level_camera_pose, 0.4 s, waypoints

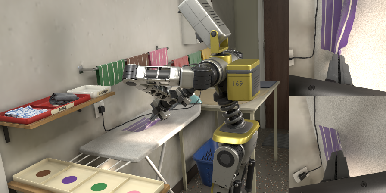R 103 548 1907, -71 67 24, 63 75 -21, 2. L -14 548 1725, -52 67 54, 46 75 -48, 2. Base. Camera 1513, -2 24 97, 99 10 0
R526637727429567524563575479002 L497637681448567554546575452002 B500500500

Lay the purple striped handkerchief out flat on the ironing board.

R534647722429567524563575479000 L504646676448567554546575452000 B499500500
